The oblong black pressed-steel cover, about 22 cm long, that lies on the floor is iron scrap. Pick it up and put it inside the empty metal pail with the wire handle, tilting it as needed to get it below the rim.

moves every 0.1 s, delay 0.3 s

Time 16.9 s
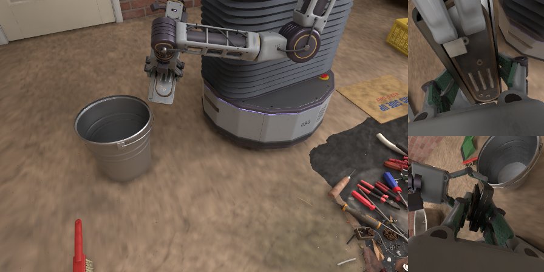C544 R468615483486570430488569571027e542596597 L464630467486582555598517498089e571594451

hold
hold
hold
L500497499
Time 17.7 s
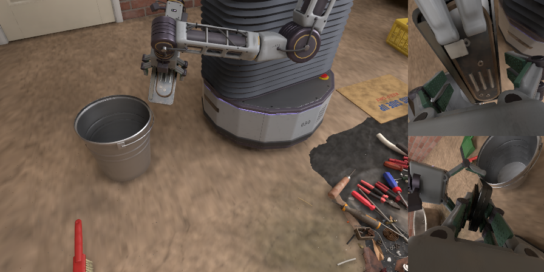C544 R468615483486570430488569571024e542596597 L464629467487583554599517498111e571594451

R480484493505507497500 L511459468e502491466
R473484488507510495500e468504469 L511461468e505486454
R470488484508512494500e453501474 L510468474e506484457
R469495483509513494500e447496479 L507477482e504486468
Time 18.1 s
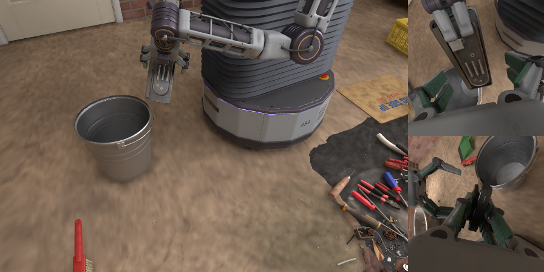C544 R465612482485573433492567574024e539597594 L467616457486583554598517499111e571593446

R469497483509513493500e446492480 L504488491e502492483
R469496483508513493500e446488478
R470496483508513494500e448484478 L501498501
R470497483509513494500e451479477
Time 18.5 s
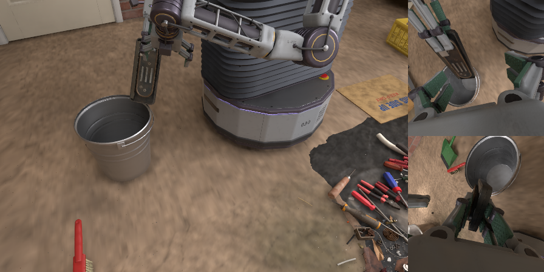C544 R451609475482583448513555583024e521597582 L471604447486583554598517499112e573587429

R470500483509513493500e453475475
R471505483509512493500e457473475
R474518485508511495500e463473481
R478530488506510496500e469475487
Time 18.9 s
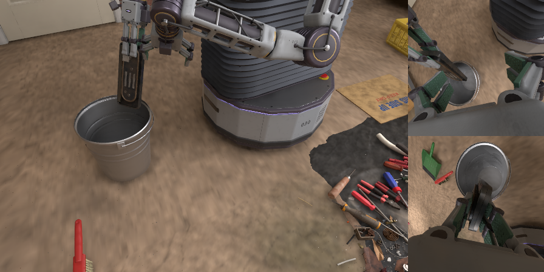C544 R438609467483592465535539585024e498590571 L471603446487583554599517498111e574586428

R485541493504507497500e475480495
R493546497e481485501
R498547500500501500500e485488504
R500543502e491492502
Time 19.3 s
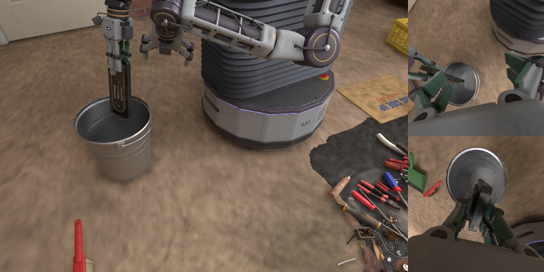C544 R427620460487597479551525582024e481578562 L471604446487583554599517498111e574586428

R502533502e498498498
R502521501
R503510500
hold
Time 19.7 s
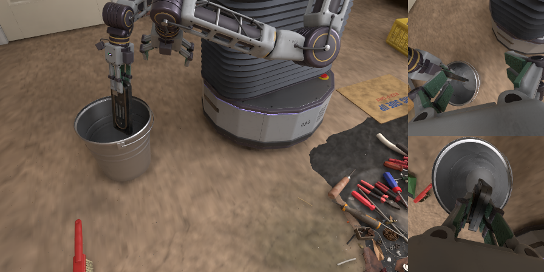C544 R425640460487597481553523581024e474573562 L471604447487583554599517498111e574586428

hold
hold
R500506501
R500516500499501500500
R500528499499503500500
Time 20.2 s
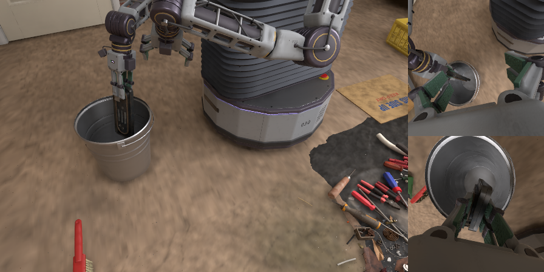C544 R426645460487597480553524582024e475573562 L471604447487583554599517498111e574586428

R500536499499503501500e506500484
R500542500499503501500e505497480
R499542500499503501500e508496474
R499535500499503501500e510497472
